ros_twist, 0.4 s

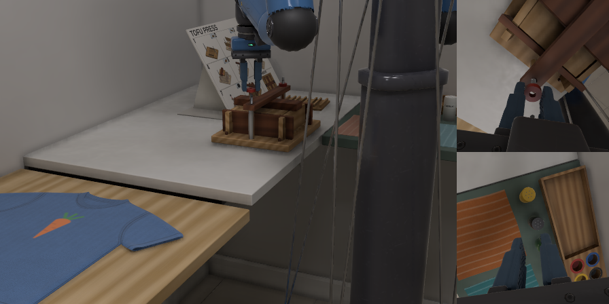R 346 -288 239, 28 -7 -96, 60 -77 23, 22. L 243 198 163, 0 0 -100, -26 -97 0, 23. Base. Camera -1214 757 506, 90 -31 -32, -33 -94 -1

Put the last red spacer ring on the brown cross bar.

right_twist: {linear: {x: 0.000, y: 0.000, z: 0.000}, angular: {x: 0.00, y: 0.00, z: 0.00}}
right_gripper: {position: 0.022}
left_twist: {linear: {x: -0.001, y: 0.001, z: -0.006}, angular: {x: 0.00, y: 0.00, z: -0.01}}
left_gripper: {position: 0.000}
cmd_vel: {linear: {x: 0.000, y: 0.000}, angular: {z: 0.000}}
